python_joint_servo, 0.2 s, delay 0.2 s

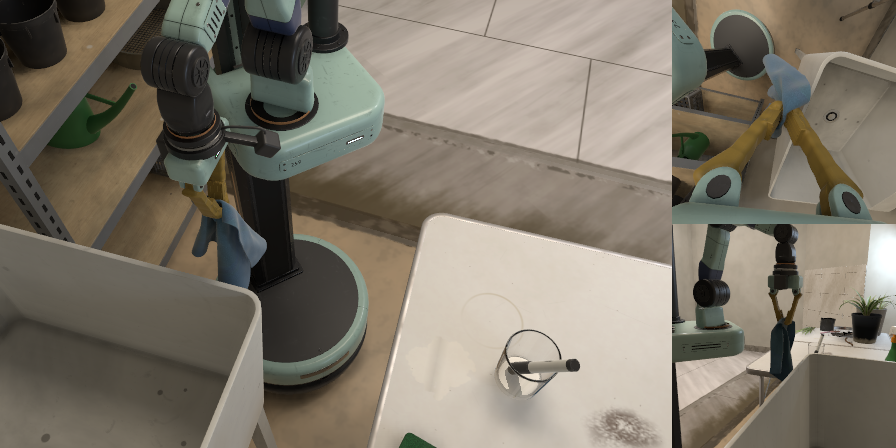R joints 48 4 110 1 65 -94, 226 -177 269, 1 1 -100, 71 -71 0, 2. Torso joints 675. Camera 716 -275 886, -51 29 -81, 49 87 1
arm.servo_j([0.837, 0.078, 1.928, 0.022, 1.138, -1.633])
arm.gripper.move(0.002)
torso.move(0.675)

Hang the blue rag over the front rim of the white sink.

arm.servo_j([1.117, 0.149, 1.875, 0.001, 1.117, -1.905])
arm.gripper.move(0.000)
